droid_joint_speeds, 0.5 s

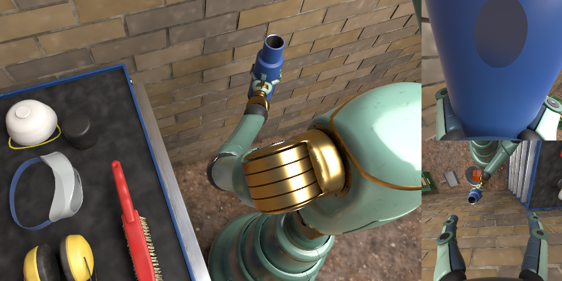R joints 130 -2 -83 54 121 -115 -25, 354 59 1387, 0 0 -100, 0 100 0, 83, tips 0 -50 96, 0 49 97. L joints 25 9 -59 65 59 25 58, 458 -71 939, 83 -56 7, -56 -83 0, 55, tips 0 38 92, 0 -28 96. Torso joints 505. Camera -103 346 1741, 42 -19 -89, -35 -94 4

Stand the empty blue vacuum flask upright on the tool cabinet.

[0.00, 0.00, 0.00, 0.00, 0.00, 0.00, 0.00, 0.00, 0.000, 0.000, 0.000, 0.000, 0.000, 0.000, -0.40, -0.16, 0.60, 0.33, 0.29, -0.09, -0.81, 0.51, 0.000, 0.000, 0.000, 0.000, 0.000, 0.000, 0.001]
